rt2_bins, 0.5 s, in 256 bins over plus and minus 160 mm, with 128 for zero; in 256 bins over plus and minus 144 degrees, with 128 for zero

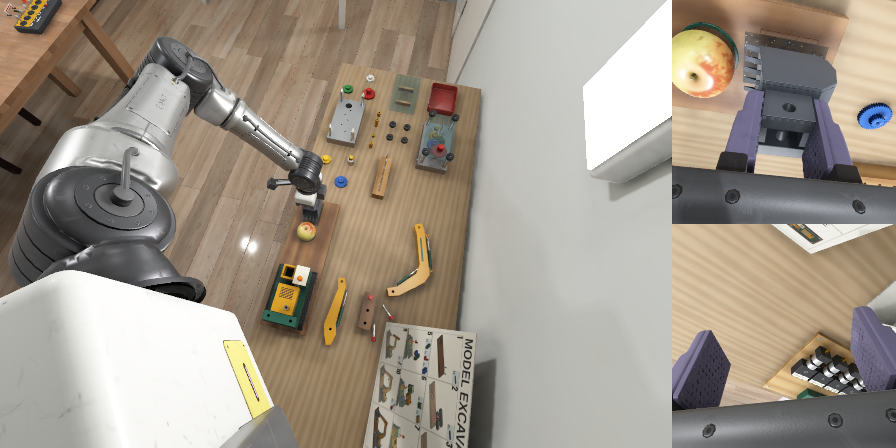R 60 -240 210, -2 -1 -100, 2 -100 1, 94. L 315 430 111, 0 0 -100, 69 73 0, 32. Base. Head 61 69. Camera 187 49 937, 18 31 -93, 87 -49 0

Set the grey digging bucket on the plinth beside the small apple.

0 128 128 128 128 128 128 0 128 128 121 128 128 128 201 128 128 128 128 128
